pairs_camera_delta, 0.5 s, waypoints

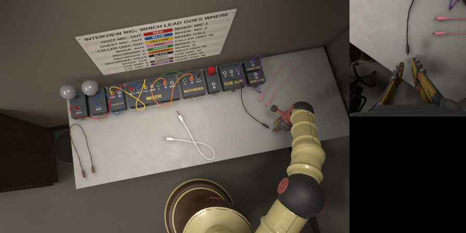R 510 52 1217, 7 25 97, 57 -80 17, 24. Base. Camera 1294, -1 -21 -98

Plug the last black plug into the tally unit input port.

position x=-34 y=-13 z=+60 | base forward=+0 left=+0 turn_left=+0.0
